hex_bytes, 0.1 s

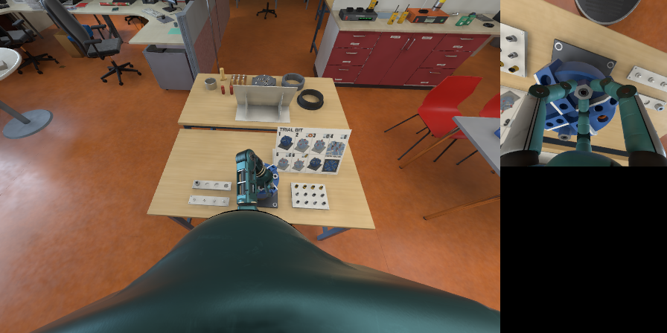R 54 768 351, 1 100 0, -97 1 26, 24, tips 0 -21 153, 18 10 152, -17 10 152. Camera 963, 0 85 53, 100 0 0

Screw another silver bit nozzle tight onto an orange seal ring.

7FF7F57F3800800800EF180078D83386784D84078D84D840
